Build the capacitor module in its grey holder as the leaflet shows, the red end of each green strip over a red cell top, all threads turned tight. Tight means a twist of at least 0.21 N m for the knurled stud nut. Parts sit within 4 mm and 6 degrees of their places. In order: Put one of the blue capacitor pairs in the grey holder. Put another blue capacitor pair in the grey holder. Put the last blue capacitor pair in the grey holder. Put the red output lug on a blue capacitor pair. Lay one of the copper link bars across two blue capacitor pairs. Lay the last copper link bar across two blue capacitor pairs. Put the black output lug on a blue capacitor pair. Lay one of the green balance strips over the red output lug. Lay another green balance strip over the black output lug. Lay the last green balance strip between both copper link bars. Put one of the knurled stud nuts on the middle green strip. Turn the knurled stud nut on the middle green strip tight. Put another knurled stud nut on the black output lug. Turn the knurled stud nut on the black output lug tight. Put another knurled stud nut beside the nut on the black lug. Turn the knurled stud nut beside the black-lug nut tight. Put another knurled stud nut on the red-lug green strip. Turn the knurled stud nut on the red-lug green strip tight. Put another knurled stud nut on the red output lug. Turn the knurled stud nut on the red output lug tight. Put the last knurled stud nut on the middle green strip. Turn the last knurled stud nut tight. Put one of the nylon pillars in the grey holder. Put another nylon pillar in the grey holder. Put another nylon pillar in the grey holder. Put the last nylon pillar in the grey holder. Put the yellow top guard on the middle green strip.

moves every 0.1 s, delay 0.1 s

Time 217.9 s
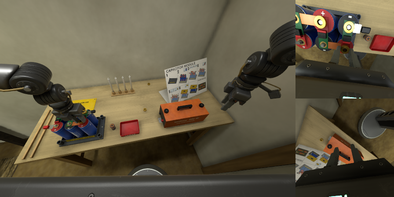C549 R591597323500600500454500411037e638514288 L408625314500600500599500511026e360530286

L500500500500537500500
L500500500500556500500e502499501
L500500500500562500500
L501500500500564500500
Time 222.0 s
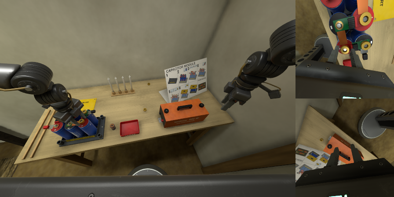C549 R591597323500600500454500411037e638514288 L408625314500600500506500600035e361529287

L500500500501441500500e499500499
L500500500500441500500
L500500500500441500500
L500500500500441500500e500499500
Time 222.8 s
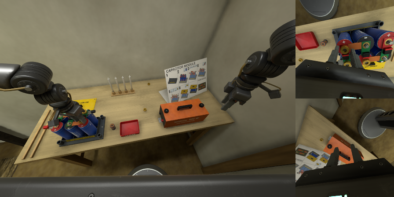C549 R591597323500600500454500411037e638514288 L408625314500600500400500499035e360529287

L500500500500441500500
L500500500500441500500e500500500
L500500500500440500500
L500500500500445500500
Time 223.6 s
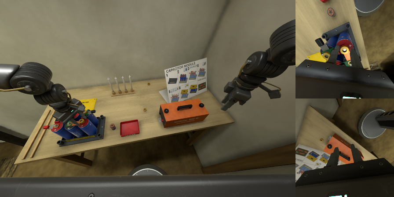C549 R591597323500600500454500411037e638514288 L408625314500600500460500408035e360530286

L500500500500500500465
hold
hold
hold
L500500499500504500500
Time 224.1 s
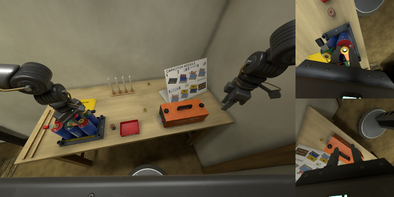C549 R591597323500600500454500411037e638514288 L408625314500600500460500408026e360530286

L500500499500521501500e501495501
L500500499500539501500
L500500499500549500500
L500500499500552500500
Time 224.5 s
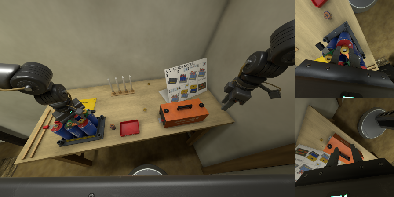C549 R591597323500600500454500411037e638514287 L408625314500600501431500427026e360529286

L500500499500553500500e500499500
L500500499500552500500
L500500499500552500500
L500500499499553500500e500499500
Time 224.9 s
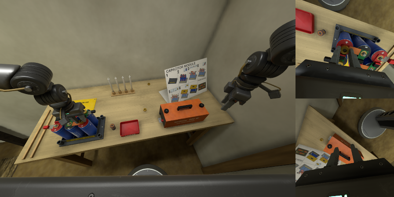C549 R591598323500600500454500411037e638514288 L408625314500600501400500491026e360530286

L500500499499552500500
L500500499500550500500
L500500499500539500500
L501500499500527500500
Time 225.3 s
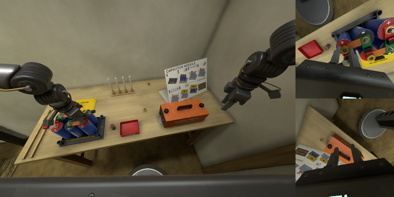C549 R591597323500600500454500411037e638514287 L408625314500600501418500558026e360530286

L501500499500519500500e502497501
L501500499500518500500
L501500499500518500500
L501500499499518500500
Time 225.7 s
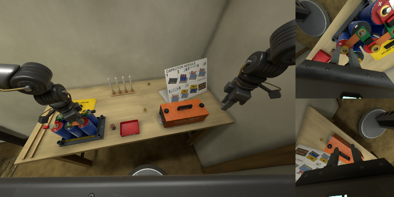C549 R591597323500600500454500411037e638514287 L408625314500600501438499578026e361529286

L501500499499517500500
L501500499500517500500
L501500499500513500500
L501500499500509500500
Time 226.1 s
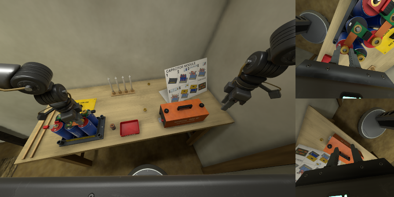C549 R591597323500600500454500411037e638514287 L408625314500600501457499591026e361529287

L500500500500499500500
hold
hold
hold
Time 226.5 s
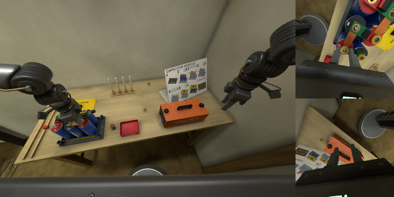C549 R591597323500600500454500411037e638514288 L408625314499600501458499591026e360530287

L500500500500500500500
L500500500500500500511
hold
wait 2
L501499500
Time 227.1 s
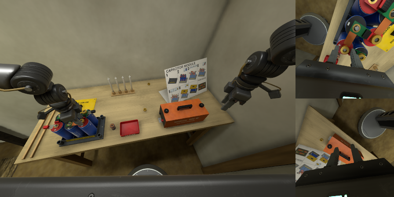C549 R591597323500600500454500411037e638514288 L408625314499600501458499591037e360530287

L506492503500498500500
L515484508500495500500
L531483517500489500500
L548490526500483500500
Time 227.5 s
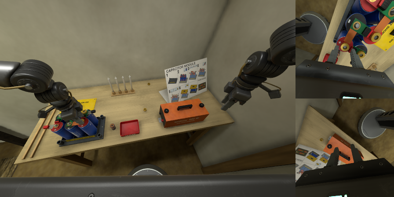C549 R591597323500600500454500411037e639514288 L412621316500600501454499589037e365526291

L558501531500480500500e553491548
L560510532500479500500e557499548
L557519531500479500500e556509544
L555525530500480499500e555518539
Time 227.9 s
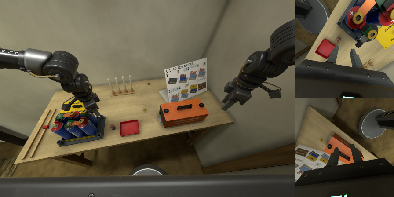C549 R591597323500600500454500411037e638514287 L433622328499600500432499573037e386525310

L554529529501481499500
L553529529501481500500
L554530529501481500500
L554530530500480500500
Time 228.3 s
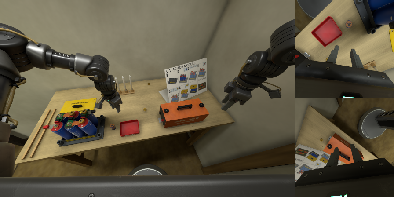C549 R591597323500600500454500411037e638514288 L455633341499600500415499552037e409535324

L554530530501480499500
L553530530501481499500
L553530530501481500500
L552529529501481500500
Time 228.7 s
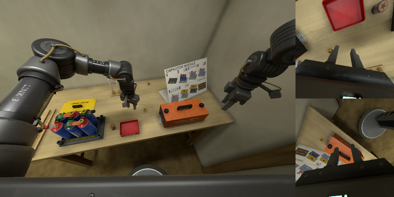C549 R591597323500600500454500411037e638514287 L477646353500600499404500527037e433548329

L543523524501484500500
L532518519501488500500
L518510512501493500500
L506505506
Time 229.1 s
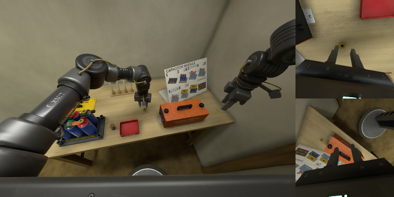C549 R591597323500600500454500411037e638514287 L493654362500600499400500507037e451557328

hold
hold
hold
hold
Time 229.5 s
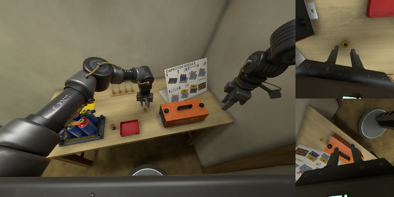C549 R591597323500600500454500411037e638514288 L494655363500600500400500506037e452558328

L498510500
L496520501
L496526500
L499524501
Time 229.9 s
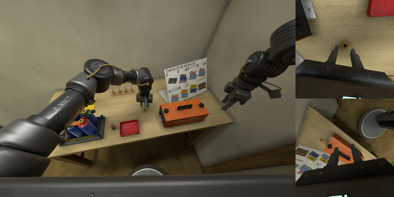C549 R591597323500600500454500411037e638514288 L493660363500600500400500506037e452562328

L500519500
L500512500501499500500
hold
hold
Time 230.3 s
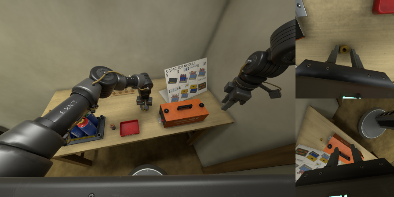C549 R591597323500600500454500411037e638514287 L493667363500600500400500505037e453567327

L499500500
hold
L500500500
L500500500500500500463
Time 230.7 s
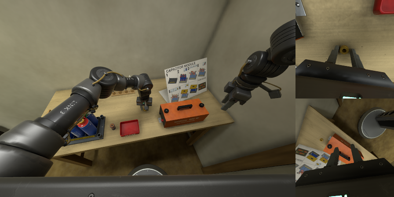C549 R591597323500600500454500411037e638514287 L493667363500600501400500505037e453567327

hold
hold
hold
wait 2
L496494499500497500500
